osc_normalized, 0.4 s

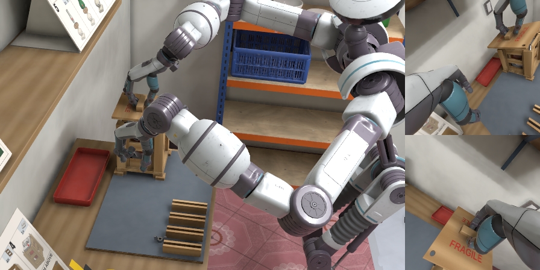R 799 75 320, 1 0 -100, 100 -7 1, 17, tips 22 41 152, 30 78 154, 6 79 154. L 783 394 306, 0 0 -100, -87 50 0, 32, tips 21 -22 153, 22 -94 155, 9 -54 93. Base. Camera 603 1638 1259, -1 -83 -56, -100 -4 7

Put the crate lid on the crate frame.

[-0.017, -0.298, -0.095, 0.006, 0.006, -0.013, 0.96, 0.000, 0.000, 0.000, 0.000, 0.000, 0.000, 0.000, 0.000, 0.000, 0.000, 0.000, 0.000, 0.000, 0.000, 0.000, 0.46, 0.000, 0.000, 0.000, 0.000, 0.000, 0.000, 0.000, 0.000, 0.000, 0.000, 0.000, 0.000]
